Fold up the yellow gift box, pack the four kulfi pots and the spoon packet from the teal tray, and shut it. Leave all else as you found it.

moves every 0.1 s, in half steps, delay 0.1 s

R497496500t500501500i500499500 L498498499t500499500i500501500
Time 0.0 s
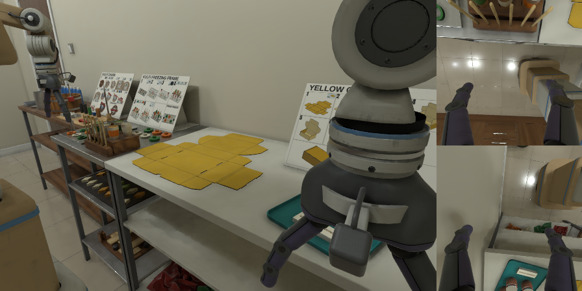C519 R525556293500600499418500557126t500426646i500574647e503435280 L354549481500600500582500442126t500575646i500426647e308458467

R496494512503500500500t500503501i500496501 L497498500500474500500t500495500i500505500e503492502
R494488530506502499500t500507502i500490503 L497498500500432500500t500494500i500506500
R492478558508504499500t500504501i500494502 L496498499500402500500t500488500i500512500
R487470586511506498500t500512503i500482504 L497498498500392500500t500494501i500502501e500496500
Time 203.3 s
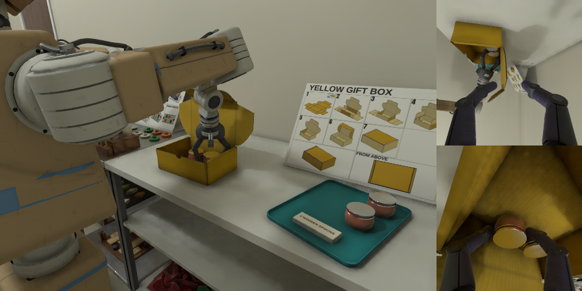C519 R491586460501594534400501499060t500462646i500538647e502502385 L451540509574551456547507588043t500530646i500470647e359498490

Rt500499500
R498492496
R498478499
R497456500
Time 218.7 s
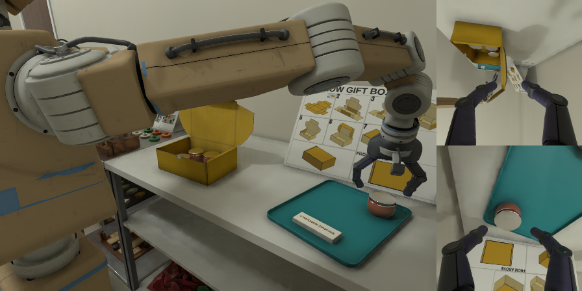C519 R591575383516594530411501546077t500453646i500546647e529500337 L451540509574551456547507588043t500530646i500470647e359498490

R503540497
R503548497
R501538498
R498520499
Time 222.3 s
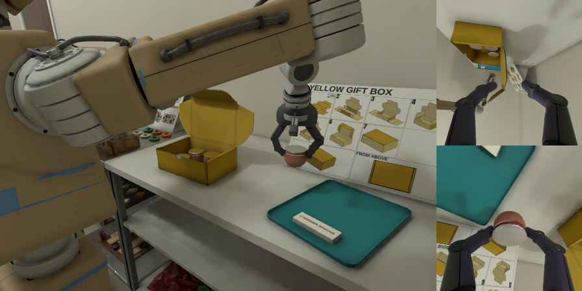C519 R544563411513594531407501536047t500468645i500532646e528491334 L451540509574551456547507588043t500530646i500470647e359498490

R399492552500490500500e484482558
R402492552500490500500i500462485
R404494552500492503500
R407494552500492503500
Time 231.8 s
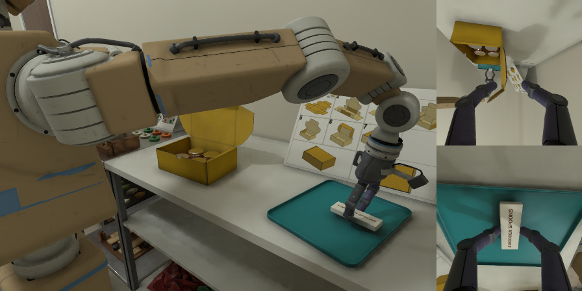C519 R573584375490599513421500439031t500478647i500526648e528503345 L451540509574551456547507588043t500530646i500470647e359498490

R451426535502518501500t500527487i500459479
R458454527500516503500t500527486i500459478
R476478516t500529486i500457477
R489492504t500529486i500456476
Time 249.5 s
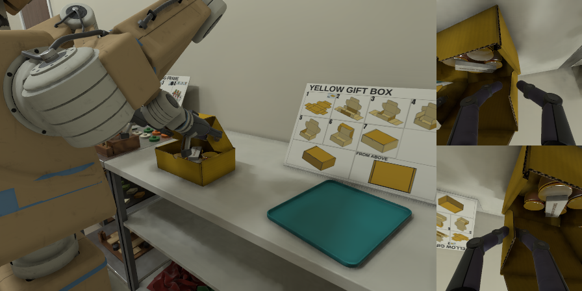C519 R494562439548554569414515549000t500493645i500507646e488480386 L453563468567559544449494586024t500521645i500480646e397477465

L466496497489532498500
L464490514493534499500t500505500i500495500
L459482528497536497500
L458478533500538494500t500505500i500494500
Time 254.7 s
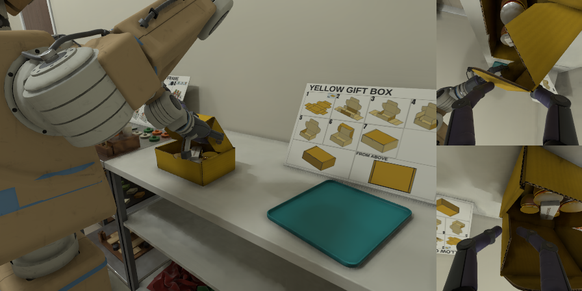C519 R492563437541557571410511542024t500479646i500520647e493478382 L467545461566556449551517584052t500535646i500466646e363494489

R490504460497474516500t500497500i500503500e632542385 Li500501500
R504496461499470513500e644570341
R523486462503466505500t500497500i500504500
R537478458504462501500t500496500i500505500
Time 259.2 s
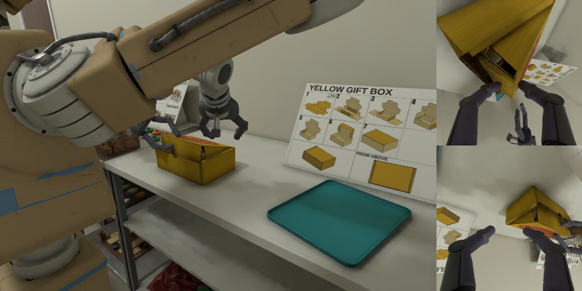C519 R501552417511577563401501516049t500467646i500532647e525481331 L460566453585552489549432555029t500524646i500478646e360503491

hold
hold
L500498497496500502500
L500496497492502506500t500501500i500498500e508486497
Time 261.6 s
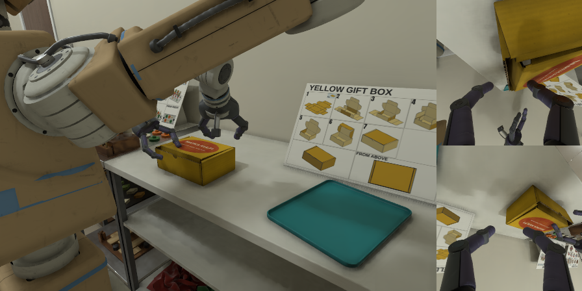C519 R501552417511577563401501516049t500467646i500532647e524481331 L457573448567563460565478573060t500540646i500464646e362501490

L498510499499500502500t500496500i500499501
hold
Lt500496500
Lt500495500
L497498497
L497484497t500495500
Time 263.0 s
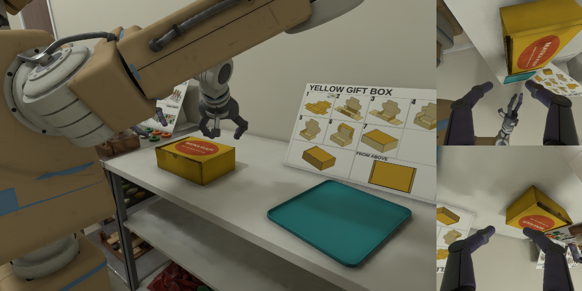C519 R501552417511577563401501516049t500467646i500532647e524481331 L446553453566563460564479574058t500537646i500463647e346490489

L494490500
hold
hold
hold
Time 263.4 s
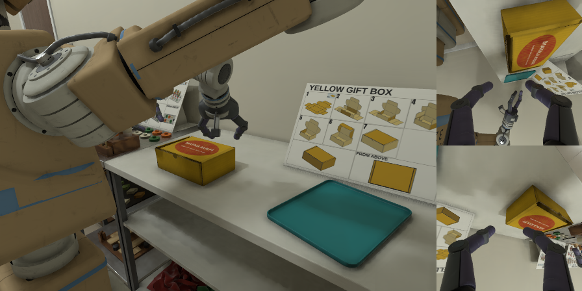C519 R501552417511577562401501516049t500467646i500532647e524481331 L444551454566563459565479573058t500537646i500463647e343490488

hold
hold
hold
hold
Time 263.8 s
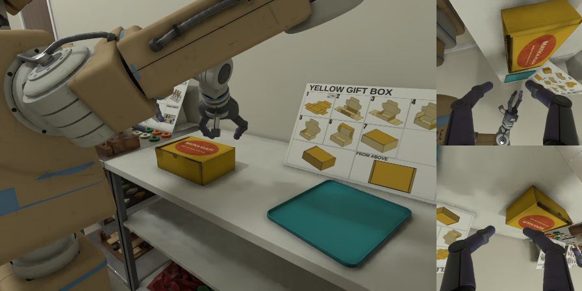C519 R501552417511577562401501516049t500467646i500532647e524481331 L444551454566563459565479573058t500537646i500463647e343490488

hold
hold
hold
hold
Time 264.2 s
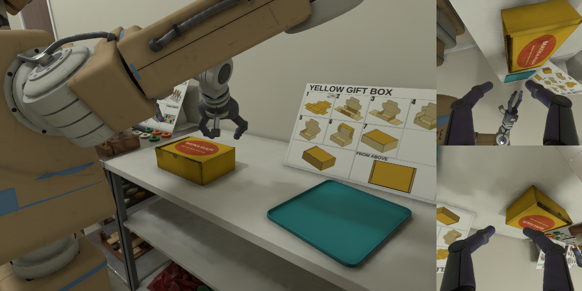C519 R501552417511577563401501516049t500467646i500532647e524481331 L444551454566563459565479573058t500537646i500463647e343490488

done
